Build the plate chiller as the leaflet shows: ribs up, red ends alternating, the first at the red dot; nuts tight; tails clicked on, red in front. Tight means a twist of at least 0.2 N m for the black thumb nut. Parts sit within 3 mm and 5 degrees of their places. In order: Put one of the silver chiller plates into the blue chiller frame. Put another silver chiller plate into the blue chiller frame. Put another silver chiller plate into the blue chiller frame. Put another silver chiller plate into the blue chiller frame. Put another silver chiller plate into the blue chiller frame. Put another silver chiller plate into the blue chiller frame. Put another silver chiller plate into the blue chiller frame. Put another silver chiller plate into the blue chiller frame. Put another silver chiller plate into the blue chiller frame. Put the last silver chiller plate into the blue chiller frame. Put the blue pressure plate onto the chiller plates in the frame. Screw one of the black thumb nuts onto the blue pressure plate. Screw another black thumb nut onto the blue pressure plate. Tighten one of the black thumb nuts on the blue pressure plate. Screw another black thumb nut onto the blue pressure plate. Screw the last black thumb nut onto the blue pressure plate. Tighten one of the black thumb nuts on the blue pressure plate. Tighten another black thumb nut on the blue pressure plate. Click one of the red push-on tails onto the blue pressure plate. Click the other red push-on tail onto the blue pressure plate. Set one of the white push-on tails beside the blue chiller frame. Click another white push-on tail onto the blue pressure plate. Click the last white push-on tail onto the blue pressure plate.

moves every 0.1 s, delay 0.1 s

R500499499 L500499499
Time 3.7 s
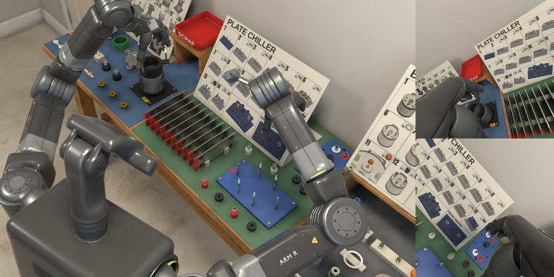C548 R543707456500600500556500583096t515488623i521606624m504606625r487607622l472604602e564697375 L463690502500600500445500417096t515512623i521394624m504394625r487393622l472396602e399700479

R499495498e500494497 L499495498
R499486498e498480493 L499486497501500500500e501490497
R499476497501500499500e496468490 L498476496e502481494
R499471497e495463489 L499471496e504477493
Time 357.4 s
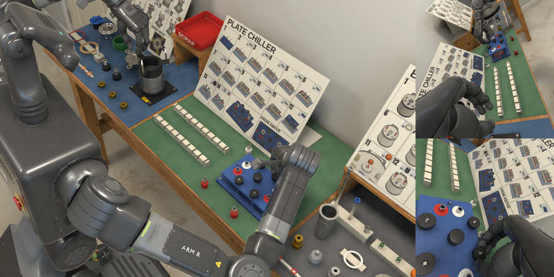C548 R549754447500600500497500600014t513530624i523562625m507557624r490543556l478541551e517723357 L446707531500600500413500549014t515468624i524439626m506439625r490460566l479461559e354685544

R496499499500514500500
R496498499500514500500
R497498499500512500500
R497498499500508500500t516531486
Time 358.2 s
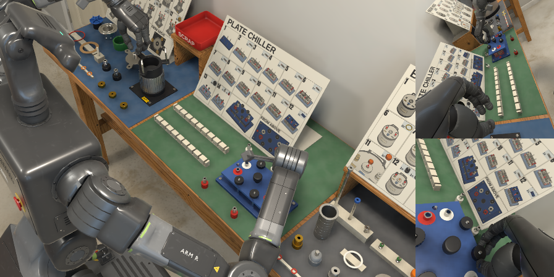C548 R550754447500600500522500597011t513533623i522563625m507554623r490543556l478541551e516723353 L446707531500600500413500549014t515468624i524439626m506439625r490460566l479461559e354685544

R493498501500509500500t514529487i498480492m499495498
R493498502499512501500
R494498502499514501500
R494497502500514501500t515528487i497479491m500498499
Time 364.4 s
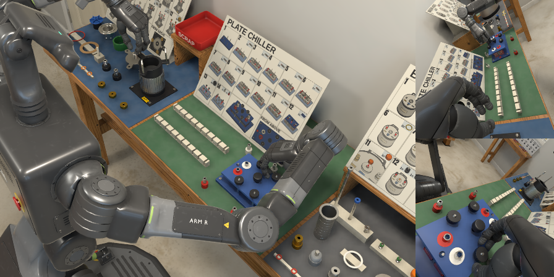C548 R548753447500600500411500546031t516524625i523570626m506570625r490540566l478539559e523716382 L446707531500600500413500549014t515468624i524439626m506439625r490460566l479461559e354685544

Rt499503500i500497500m500497500
Rt499506500i500494500m500495500
R499500500m500495500
Rt500506500i500494500m500495500
Rt500501500i500494500m500495500
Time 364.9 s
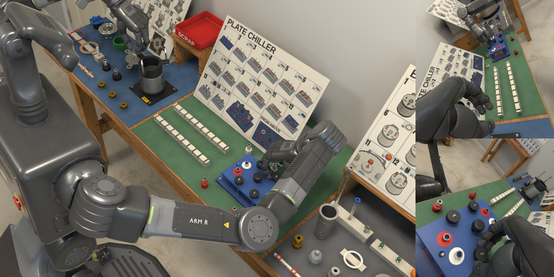C548 R548754447500600500412500547022t515528625i523564626m506564626r490540566l478539559e523716382 L446707531500600500413500549014t515468624i524439626m506439625r490460566l479461559e354685544

Rt500501499i500494500m500495500
Ri500499499m500494500
Rm500494500
Rt501509498i499494498m500498498
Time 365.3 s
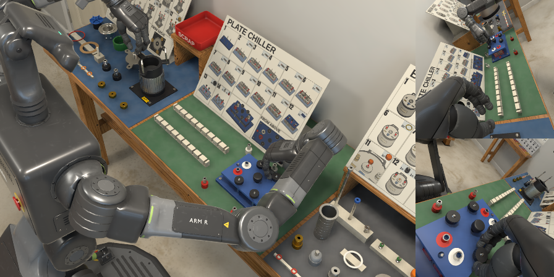C548 R548754448500600500411500547020t515526625i524562626m506560626r490540566l478539559e523716382 L446707531500600500413500549014t515468624i524439626m506439625r490460566l479461559e354685544

Rt502521494i498488497m500493496r500500498l501500498
Rt502527491i498485496m499490494r500500497
Rl501501497
Rt502525492r500500497
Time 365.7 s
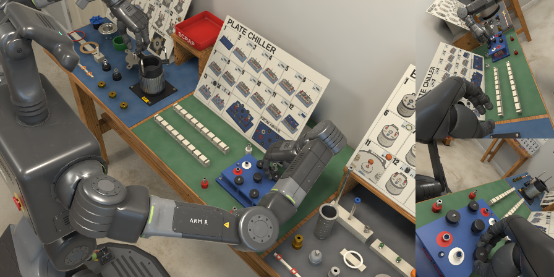C548 R548754447500600500412500547016t515529624i525560626m505559625r490540563l479540556e523716382 L446707531500600500413500549014t515468624i524439626m506439625r490460566l479461559e354685545

Ri497486495r500500497l500500498
Rl500500498
R499499499500503499500r500500497l500500498
R499499499500507499500
R499499499500510500500r500501497l500501498
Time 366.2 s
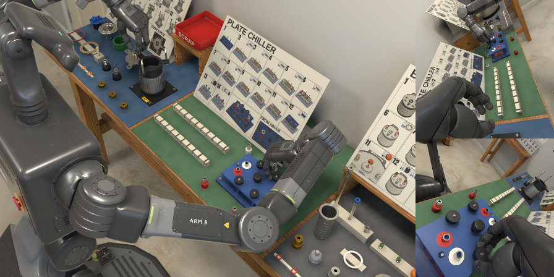C548 R548754447500600500413501549016t514529624i524560626m505559625r490540560l479540554e523716381 L446707531500600500413500549014t515468624i524439626m506439625r490460566l479461559e354685544

R499499499500512500500
R499499499500514500500
R500499499500516500500t506526491i497486495r500501498l500501498
R500499500501517500500t507529489i497485494m500488494
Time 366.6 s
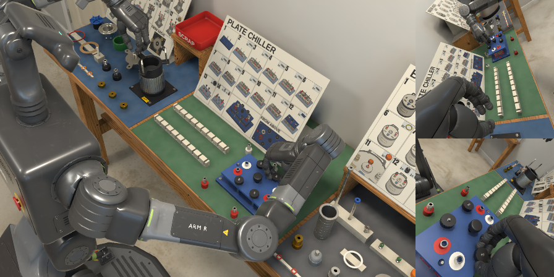C548 R548754447500600499423501564016t511529624i524559626m505560625r490541558l478541552e522718375 L446707531500600500413500549014t515468624i524439626m506439625r490460566l479461559e354685544

R500499500501517500500t509532487i497483493m500485492
R500499500500519500500t510533486i496483493r499501499
R500499500500519499500t512533486m499484492
R500499500500515499500t514533487
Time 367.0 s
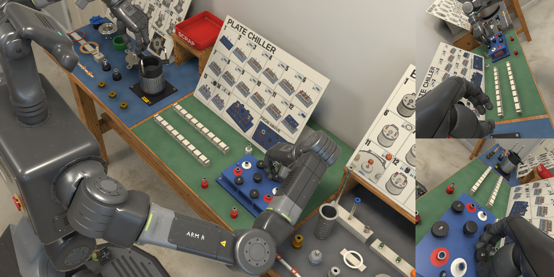C548 R547754447499600499442501581015t508530624i525558625m507561625r490542556l478542551e521721369 L446707531500600500413500549014t515468624i524439626m506439625r490460566l479461559e354685545

R500499500500511500500
R500498499500508500500t516533486i497482492m500487493r500501500
R499498499500507499500
R499498499500507499500
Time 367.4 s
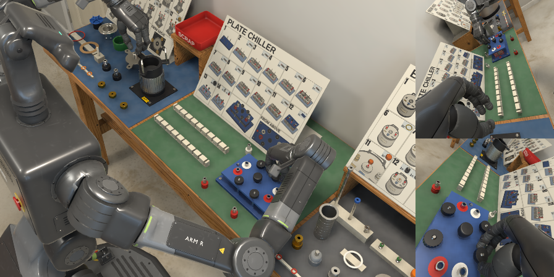C548 R548754448500600499455501589013t508531623i525559626m504557624r490543556l478542551e520721366 L446707531500600500413500549014t515468624i524439626m506439625r490460566l479461559e354685545

R499498499501507500500
R498498499501507500500t518532486i495481492m501489495
R498498499500507500500
R498498499500507500500
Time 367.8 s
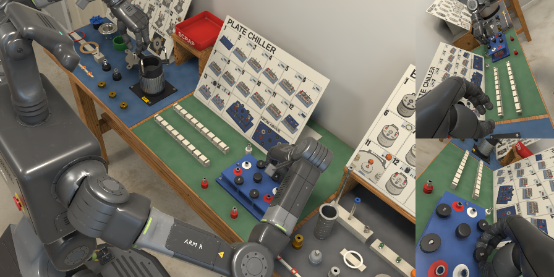C548 R548754448500600500463500593012t508531623i526559625m505558624r490543556l478542551e519722363 L446707531500600500413500549014t515468624i524439626m506439625r490460566l479461559e354685545

R498498499500507500500t519532486i494480491m500487494
R498498499500507500500e500498493
R499499499500499500500t521533486
hold
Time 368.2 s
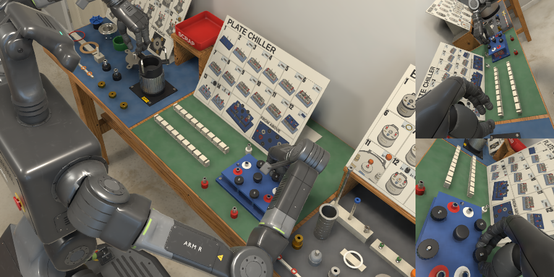C548 R548754448500600500471500596013t508531623i523560626m506557624r490543556l478542551e519722362 L446707531500600500413500549014t515468624i524439626m506439625r490460566l479461559e354685545

Rt521533485i497480492m500488494
hold
Rt521534485i497479491
Rt514526491i497483494m499491496
R498499499t505509498i498494498m499497499
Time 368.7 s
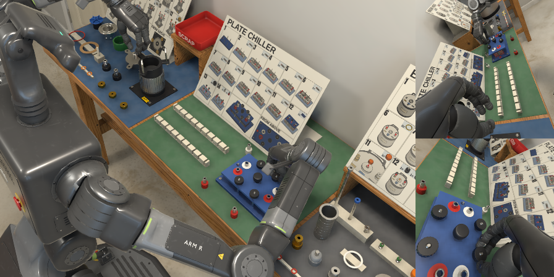C548 R549754448500600500467500595013t510530624i525560626m506557624r490543556l478542551e519722362 L446707531500600500413500549014t515468624i524439626m506439625r490460566l479461559e354685545

R498499499t499499500i499501500m500501500
Rt500499500i499502500m500501500
Rt501498500i499502500m500502500
Rt502498500i499502500m500502500
R499497499t503495500i499506500m500506500r500499501l500499501
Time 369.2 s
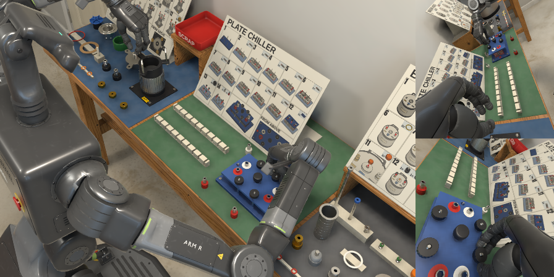C548 R548754448500600500468500595019t508527624i524563626m506560625r490543556l478542551e519722362 L446707531500600500413500549014t515468624i524439626m506439625r490460566l479461559e354685545

R499487500500499500500t505492500i500510499m500512500r500500503
R498478501500497500500t506493500i500507499m500510500r500499504l501498505
R495481504500492500500t504498500r500497504l501499504
R493491506500486500500t502502500r500498506l501499506
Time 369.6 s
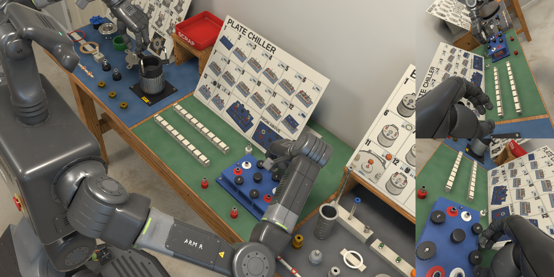C548 R547748448500600500463500593036t514520624i524571625m506571625r490541560l479540554e521719364 L446707531500600500413500549014t515468624i524439626m506439625r490460566l479461559e354685545

R491498508500482500500
R491499509500482500500r500500504l500499504
R491499509500482500500l500500502
R491498508500482500500r500500502l500500501
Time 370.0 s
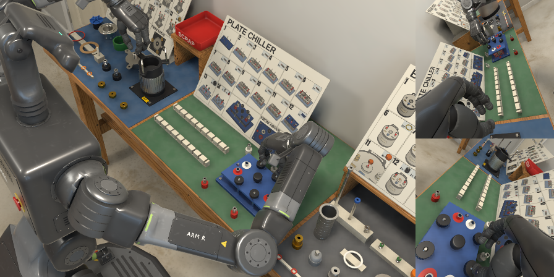C548 R544747452500600500440500580034t515523624i524571625m506571625r490540565l478539559e522719373 L446707531500600500413500549014t515468624i524439626m506439625r490460566l479461559e354685545

R490499508500482500500r500500501
R491499508500482500500
R492499508500482500500
R492500508500482500500
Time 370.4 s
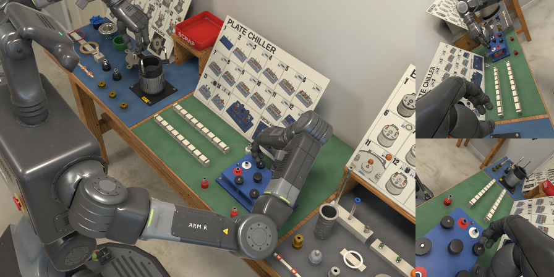C548 R540747456500600500422500562034t515523624i524571625m506571625r490540566l478539559e523717381 L446707531500600500413500549014t515468624i524439626m506439625r490460566l479461559e354685545

R492505507500484500500
R494509505500488500500
R496510502500493500500
R498508499
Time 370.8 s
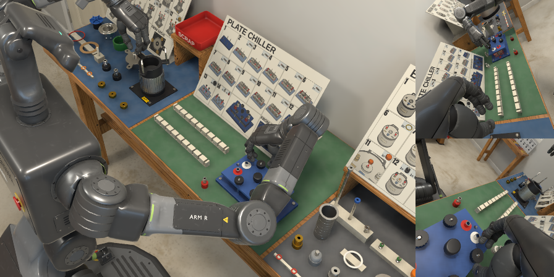C548 R538751459500600500412500547034t515523624i524571625m506571625r490540566l478539559e522717387 L446707531500600500413500549014t515468624i524439626m506439625r490460566l479461559e354685545

R499506499
R500505499
R500504499
R499502499
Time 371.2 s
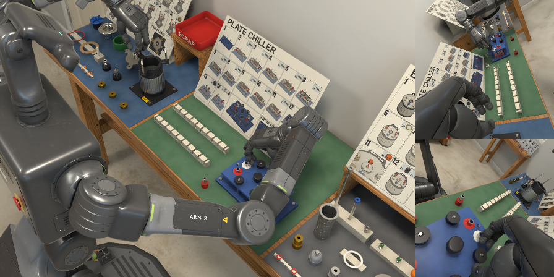C548 R538753458500600500412500547034t515523624i524571625m506571625r490540566l478539559e522718387 L446707531500600500413500549014t515468624i524439626m506439625r490460566l479461559e354685545

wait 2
R500499499
hold
Rt500502500i500498500m500498500
R500499499t500504500i500496500m500496500
R501499500i500496500
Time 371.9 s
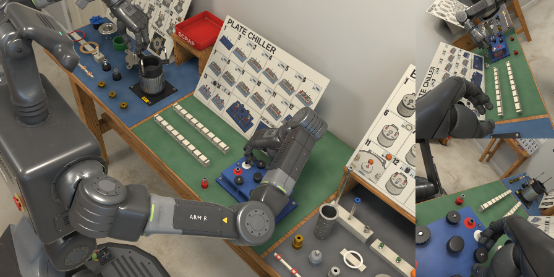C548 R538753459500600500412500547030t515524624i524569625m506569625r490540566l479539559e522719387 L446707531500600500413500549014t515468624i524439626m506439625r490460566l479461559e354685545

Rt500503500i500495500m500496500
Rt500503500i500495500m500496500
Rt500503500i500495500m500496500
Rt500498500i500495500m500496500
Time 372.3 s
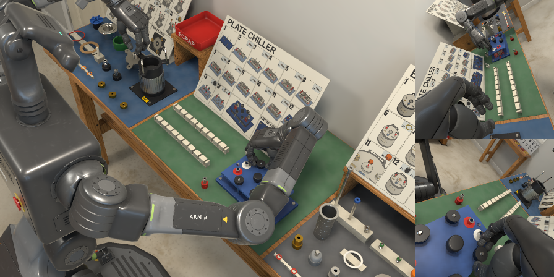C548 R538754459500600500412500547022t515527624i524564625m506564625r490540566l479539559e522718388 L446707531500600500413500549014t515468624i524439626m506439625r490460566l479461559e354685545

Ri500497500m500496500
Ri500501500m500496500
Rm500496500
Rt500501500i500498499m501500500
R500499498500504500500t501513498i499492498m500496498r500500499l500500499
R500499498500508500500t502524493i498486496m500490495r500500497l500500497
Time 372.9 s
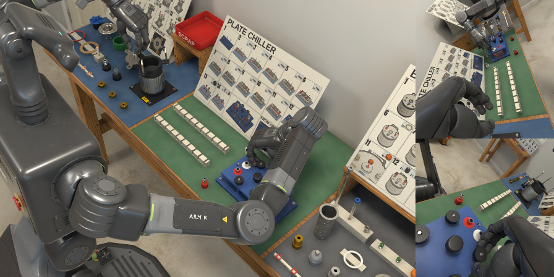C548 R538753459500600500412500547022t515525624i524563625m506561625r490540566l479539559e522719387 L446707531500600500413500549014t515468624i524439626m506439625r490460566l479461559e354685545

R500499498500510500500t503527491i498485495m499488494l501500497
R500499498500512500500t503523492i498486495m499489495r500500497
R500499498500514500500t503520494i498489496m499491496r500500497l501501498
R500498499500516500500i497489496l501501498
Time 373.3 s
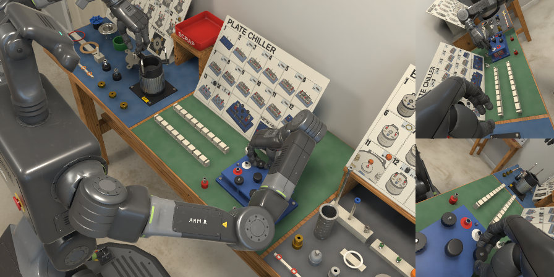C548 R538753459500600499420500560016t514529624i525561625m506560625r490540563l479539556e521721383 L446707531500600500413500549014t515468624i524439626m506439625r490460566l479461559e354685545

R500498499500517500500r500500497l500500498
R501499499501517500500t506521493i497488496m500490496r500500497l500500498
R501499499501516499500t508524491i497486495m500488494l500500498
R501499499500515499500t509527490i497485494m499487493r500501497l500501498
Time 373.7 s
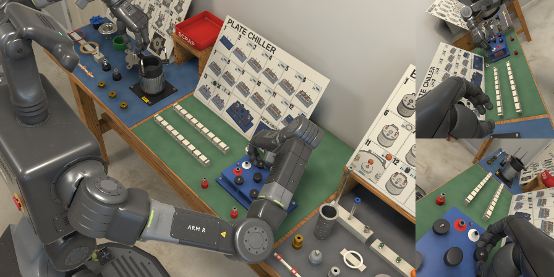C548 R538753459499600500437500577016t511530623i525560625m506560625r490540559l479540554e520723377 L446707531500600500413500549014t515468624i524439626m506439625r490460566l479461559e354685545

R501499499500515500500t509528489i496484494m499485493l500501498
R501499499500514500500t510528489m499486493
R501499499500511500500r500501499l500501499
R501499499500508500500
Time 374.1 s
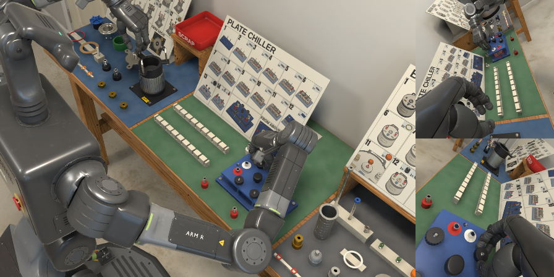C548 R538754459500600499453500588015t511530623i524560625m506560624r490541557l478541552e519724373 L446707531500600500413500549014t515468624i524439626m506439625r490460566l479461559e354685545

R501499499501506500500
R501499499501505499500t512528489i497484493r499501499
R501499499500505499500
R501499499500506500500
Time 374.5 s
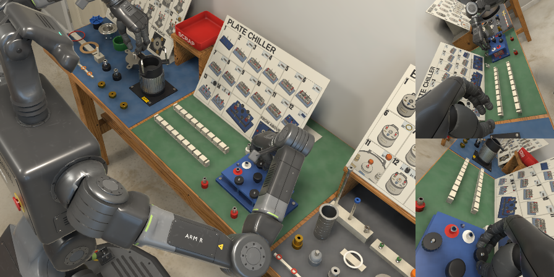C548 R538753459500600500460500592015t511530623i525560625m506560625r490542556l478542551e519725371 L446707531500600500413500549014t515468624i524439626m506439625r490460566l479461559e354685545

R501499499500506500500
R501499499500505500500
R501499499500505499500t513528488i495484493r500501500
R501499499500506499500
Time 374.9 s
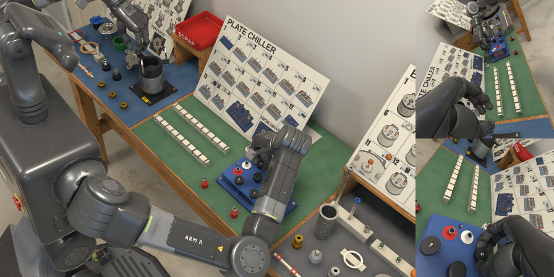C548 R538754459499600500466500594015t511530623i525559625m506560625r490542556l478542551e518725369 L446707531500600500413500549014t515468624i524439626m506439625r490460566l479461559e354685545

R501499499500506500500
R501499499500506500500t514529488
R501499499500505500500
R501499499500505500500
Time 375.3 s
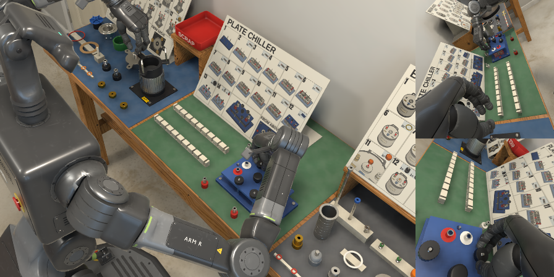C548 R538754459499600500473500596016t513529623i524560625m506560625r490543556l478542551e518726368 L446707531500600500413500549014t515468624i524439626m506439625r490460566l479461559e354685545

R501499499500506499500
R501499499500506499500
R501499499500506500500
R500499499500499500500
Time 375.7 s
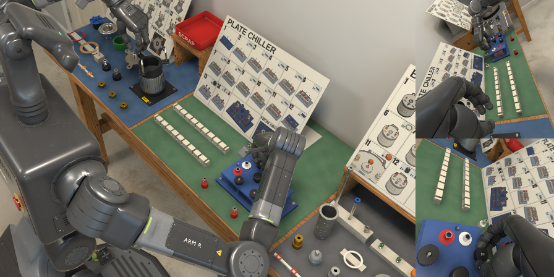C548 R538754459500600500480500598016t513529623i524560625m506560625r490543556l478542551e518726367 L446707531500600500413500549014t515468624i524439626m506439625r490460566l479461559e354685545

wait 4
Rt508520494i498489496m500491496
Rt502505499i499497499m500498499
Rt500499500i500501500m500501500
Rt500499500i499502500m500501500
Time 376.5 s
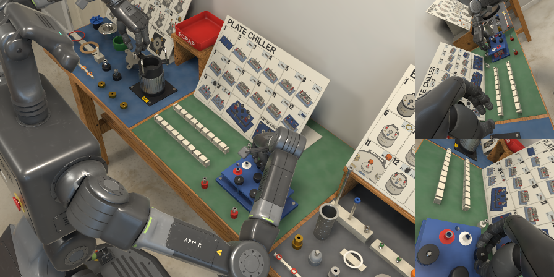C548 R538753459500600500478500598018t514528624i525560625m506561625r490543556l478542551e518726367 L446707531500600500413500549014t515468624i524439626m506439625r490460566l479461559e354685545

Rt501498500i500502500m500502500
Rt501498500i500502500m500502500
Rt501494500i500507500m500508500r500499502l500499501
Rt501495500i499509500r500499504l500500503
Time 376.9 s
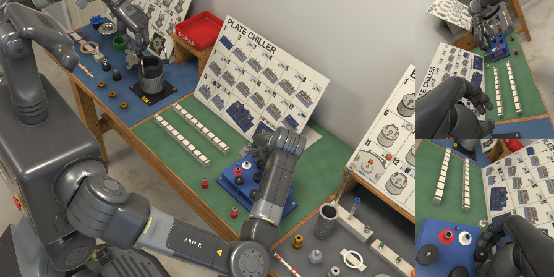C548 R538753459500600500478500598025t514525624i524565625m506565625r490542557l478542551e518726367 L446707531500600500413500549014t515468624i524439626m506439625r490460566l479461559e354685545

Rt501497500i499506500l500499504
Rr500499506
Rt500501500r500499505l501498505
Rr500499505l501498503
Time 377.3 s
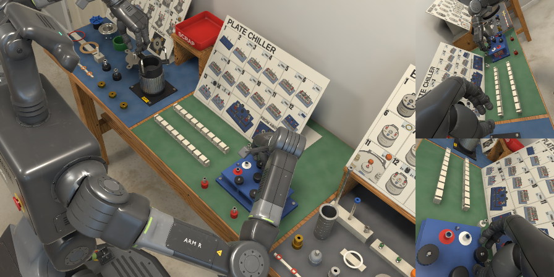C548 R538754459500600500478500598034t515522624i523571625m506570625r490541563l478540556e518726367 L446707531500600500413500549014t515468624i524439626m506439625r490460566l479461559e354685545

Rr500500502l501499503
Rr500500502
R499495499l500500502
R499484498500498500500l500500501
R498476495500495500500
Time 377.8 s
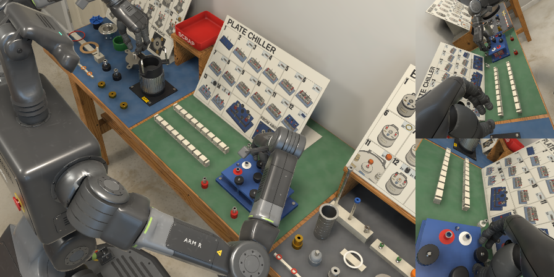C548 R538752458500600500478500598033t515523624i523571625m506570625r490541566l479539559e518725367 L446707531500600500413500549014t515468624i524439626m506439625r490460566l479461559e354685545

R497482489501489500500
R495492483500483500500
R496498480500481500500
R496498480500480500500
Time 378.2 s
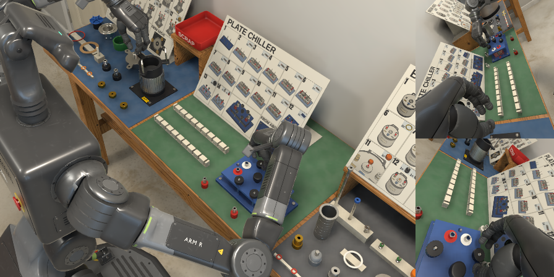C548 R537747454500600500461500592033t515523624i523571625m506570625r490541566l479539560e519723366 L446707531500600500413500549014t515468624i524439626m506439625r490460566l479461559e354685545

R495500480500480500500
R495500481500481500500
R495500481500481500500
R495499481499480500500
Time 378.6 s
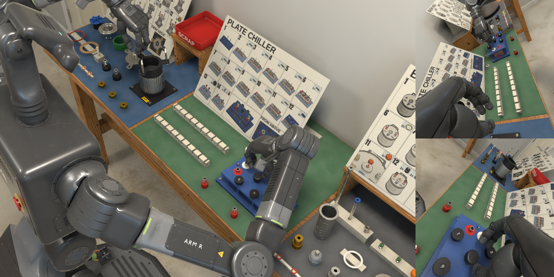C548 R535747446500600501437500578033t515523624i523571625m506570625r490541566l479539560e520722364 L446707531500600500413500549014t515468624i524439626m506439625r490460566l479461559e354685545

R495499482499480500500
R495500482500481501500
R495500482500481501500
R496502482499481500500e503491496
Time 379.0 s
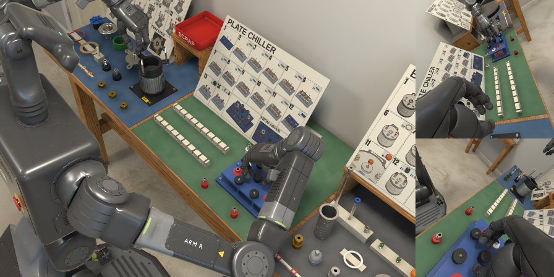C548 R533747439500600501418499557033t515523624i523571625m506570625r490541566l479539560e520721364 L446707531500600500413500549014t515468624i524439626m506439625r490460566l479461559e354685545

R497505485500483500500e504489495
R498508488500488500500
R498510493500493500500
R498509498
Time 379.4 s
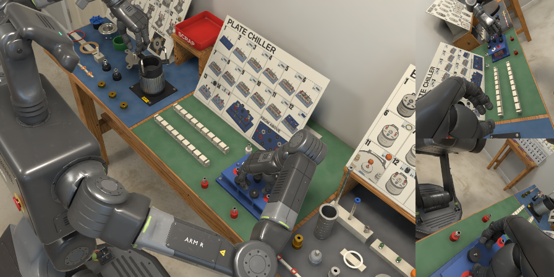C548 R532750433500600500408500538033t515523624i523571625m506570625r490541566l479539560e521718362 L446707531500600500413500549014t515468624i524439626m506439625r490460566l479461559e354685545

R498507500
R499506500
R499504499
hold
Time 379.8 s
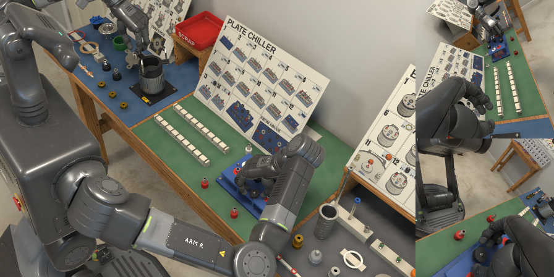C548 R532753433500600500407500537033t515523624i523571625m506570625r490541566l479539560e520719362 L446707531500600500413500549014t515468624i524439626m506439625r490460566l479461559e354685545

R500500499
hold
R500499500
hold
Rt500502500i500496500m500497500
R499499500t500504500i500495500m500496500
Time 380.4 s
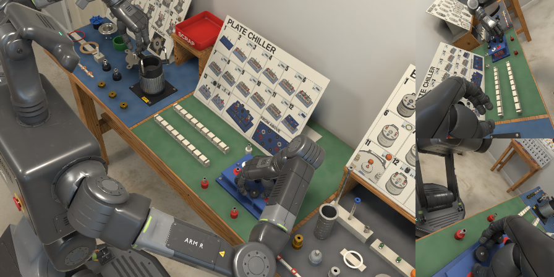C548 R532754433500600500407500537032t515523624i523570625m506570625r490541566l479539560e520719362 L446707531500600500413500549014t515468624i524439626m506439625r490460566l479461559e354685545

Ri500495500m500496500
R499499500i500495500m500496500
Rt500503500i500495500m500496500
Ri500495500m500496500
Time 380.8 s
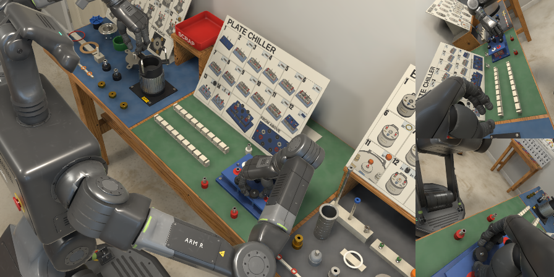C548 R532754433500600500407500537023t515526624i524564625m506565625r490541566l479539560e520720362 L446707531500600500413500549014t515468624i524439626m506439625r490460566l479461559e354685545

Rt500500501i500495500m500496500
Rt500498500i500500499m500496500
Ri500500499m500496500
Rm500495500
R500499499500501500500t501509498i499495499m500497498r500500499
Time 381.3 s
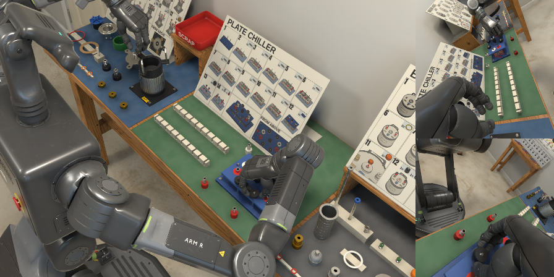C548 R531753434500600500407500537022t515525624i524563625m506560625r490541566l479539560e520720362 L446707531500600500413500549014t515468624i524439626m506439625r490460566l479461559e354685545

R500499499500505500500t502519496i499490498m500494497r500500497l501500497
R500499499500509500500t502525493i498487497m500491495
R499499499500511500500t502522493i498488496r500500497
R499499499500512500500t502522493i497487496m499489495r500500497l501500497
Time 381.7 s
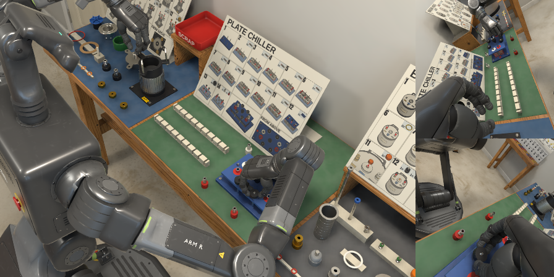C548 R532753434500600500411500545017t514529624i524561626m506559625r490540564l479539557e519720360 L446707531500600500413500549014t515468624i524439626m506439625r490460566l479461559e354685545

R499499500500514500500t504522493
R499499500500516500500t505523493r500500497
R500499500501517500500t507527490i498486494m500488494r500500497l500500498
R500499500501517500500t508530489i497485494m500486494l500500498
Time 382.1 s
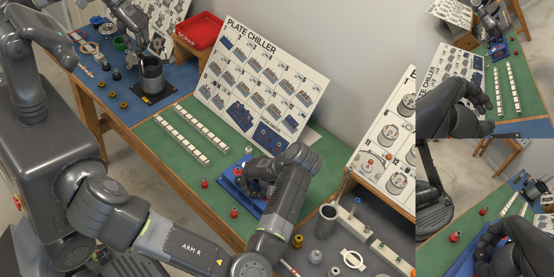C548 R531753433500600500422500562016t511529624i524560626m506559625r490540561l479539554e518720354 L446707531500600500413500549014t515468624i524439626m506439625r490460566l479461559e354685545

R500499500500516500500t509532487i497484493m499485492r500501497
R500499499500515500500t510532487l500501498
R500499499500515500500t512532487m498485492
R499499499500515500500r500501498
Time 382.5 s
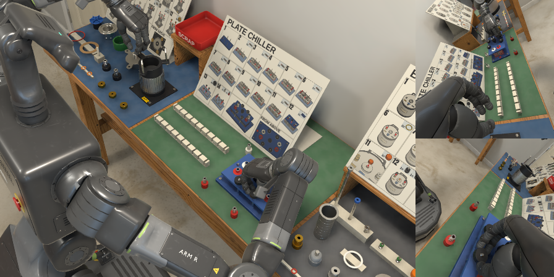C548 R532753433500600500438500578014t510530623i524560625m505558624r490541558l479540552e516720349 L446707531500600500413500549014t515468624i524439626m506439625r490460566l479461559e354685545

R498499499500515500500m501488495l500501499
R498499499500514500500
R498499499500514500500t514531488i496483493r499502499l500501500
R498499499500513500500
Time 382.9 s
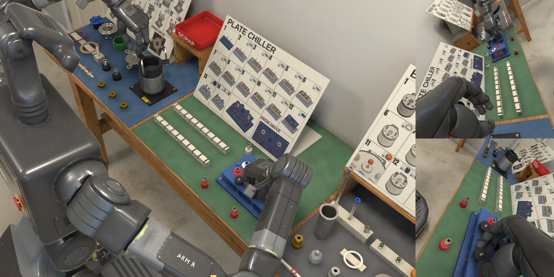C548 R532753434500600500455500589013t509530623i524560625m507558624r490542556l478541551e514719344 L446707531500600500413500549014t515468624i524439626m506439625r490460566l479461559e354685545

R497499499500510500500t516531487l500501500
R497499499500507500500e499495493
R497499499500506500500
R497499499500505500500
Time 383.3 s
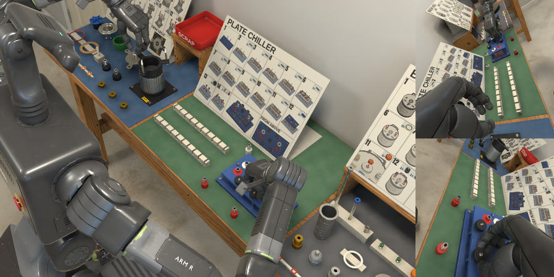C548 R532753434500600501467499595014t509530623i523560625m507557624r490543556l478542551e513718341 L446707531500600500413500549014t515468624i524439626m506439625r490460566l479461559e354685545

R497499498500505500500t518532487m498488494
R497499499499505500500
R497499499499505500500
R497499499500505500500
